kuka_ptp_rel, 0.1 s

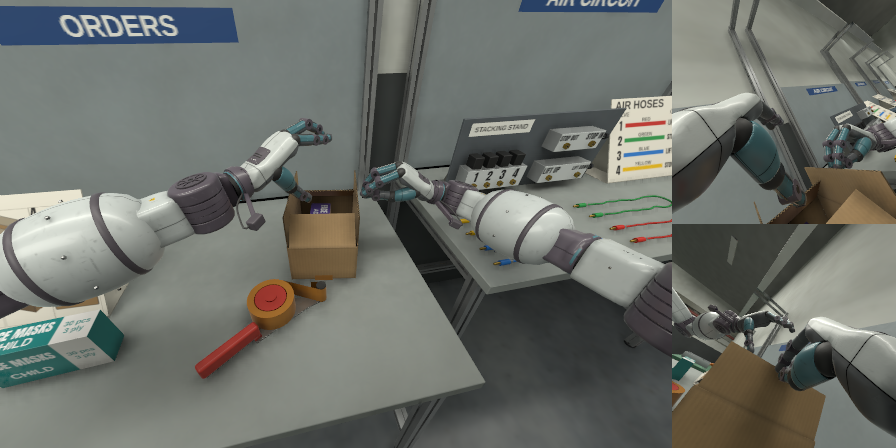R joints 97 40 -75 67 4 66 74, 832 -85 203, 2 93 -37, 1 37 93, 0, tips 21 57 151, 32 67 154, 6 61 153. L joints 92 54 -65 118 -7 -19 85, 790 48 299, 62 -58 -53, -45 29 -85, 119, tips 22 14 151, 30 -127 154, 6 -131 154. Torso joints 380. Base. Head 0 38. Camera 240 0 562, 79 0 -62, 0 -100 0

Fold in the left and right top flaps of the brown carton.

R: PTP_REL {A1 -0.49, A2 -0.30, A3 0.30, A4 -0.30, A5 0.37, A6 0.33, A7 -0.43}
L: PTP_REL {A1 3.96, A2 0.01, A3 -3.37, A4 0.39, A5 4.78, A6 -3.38, A7 -2.06}
L: SET_index({index_x -0.1, index_y -1.1, index_z -0.5})
